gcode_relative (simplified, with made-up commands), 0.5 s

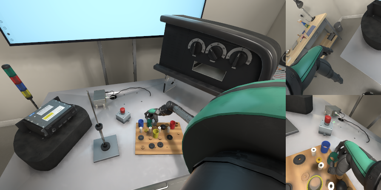R 454 -470 805, 2 31 -95, 100 -6 0, 19, tips 16 23 106, 17 71 107, 7 44 70, -10 40 61, -21 39 56. L 449 280 1018, -1 0 -100, -82 -57 1, 96, tips 15 12 123, 21 -106 124, 4 -106 125, -13 -107 122, -28 -104 102. Base. Head -42 38. Camera 67 -58 1487, 58 -53 -62, -67 -74 0

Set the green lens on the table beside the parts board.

T1 G91 G1 X0.8 Y-0.8 Z11.0 A0.0 B0.0 C-0.3 S3.8
T1 M100 (thumb) 0.5 1.2 0.0
T1 M100 (index) 1.0 -1.9 0.1
T1 M100 (middle) 0.0 0.1 -2.9
T1 M100 (ring) 0.1 0.9 -2.2
T1 M100 (little) -0.3 1.2 -2.5
